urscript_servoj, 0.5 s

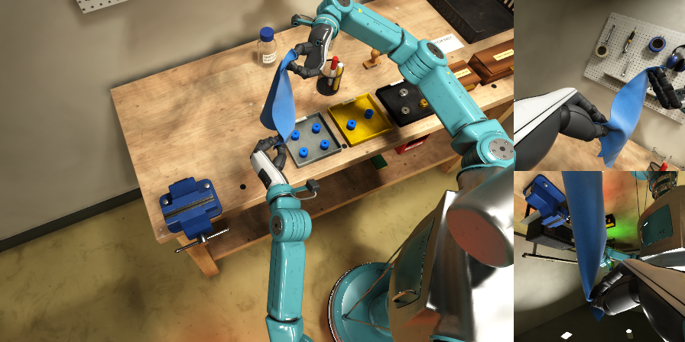R joints 99 53 -60 69 -19 78 -21, 568 -222 1315, 42 79 44, -51 61 -61, 0, tips 11 42 124, 22 48 125, 2 51 126. L joints 78 19 -58 103 -139 39 -81, 550 -115 1169, -1 -96 -29, -98 7 -20, 0, tips 12 -42 125, 22 -48 125, 5 -51 125. Torso joints 267. Camera 406 324 1919, 19 -41 -89, -93 -37 -3
servoj([1.7283, 0.9267, -1.0463, 1.1984, -0.3389, 1.3574, -0.3586]) # right
rq_move(255) # right
set_thumb([0.011, 0.042, 0.124]) # right
set_index([0.022, 0.048, 0.125]) # right
set_middle([0.002, 0.051, 0.126]) # right
servoj([1.3565, 0.3357, -1.0157, 1.7935, -2.4257, 0.6747, -1.4134]) # left
rq_move(255) # left
set_thumb([0.012, -0.042, 0.125]) # left
set_index([0.022, -0.048, 0.125]) # left
set_middle([0.005, -0.051, 0.125]) # left
set_torso([0.267])

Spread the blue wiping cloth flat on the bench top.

servoj([1.6808, 0.8961, -1.0790, 1.1468, -0.2024, 1.1199, -0.2241]) # right
set_thumb([0.020, 0.078, 0.105]) # right
set_index([0.018, 0.023, 0.111]) # right
set_middle([0.005, 0.036, 0.118]) # right
servoj([1.5455, 0.3063, -1.0594, 1.6195, -2.3584, 0.7587, -1.5303]) # left
rq_move(254) # left
set_thumb([0.020, -0.080, 0.104]) # left
set_index([0.018, -0.024, 0.111]) # left
set_middle([0.005, -0.038, 0.118]) # left
